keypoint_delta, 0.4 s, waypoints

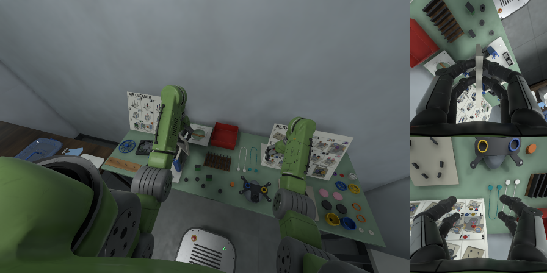R 386 678 380, 0 100 0, -96 0 27, 78, tips 18 -47 146, 18 47 147, -18 47 147, -18 -47 147. L -114 572 438, 0 100 -1, -74 0 -67, 6, tips 19 11 146, 18 -11 146, -18 -10 146, -18 12 145. Base. Head 16 52. Camera 888, 0 79 62, 100 0 0

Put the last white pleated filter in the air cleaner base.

R500500500504500499495500501i500500500m500500500r500500500 L414504492510501496483501498t500480490i500529484m500530483r500470484 B500500500 E499500
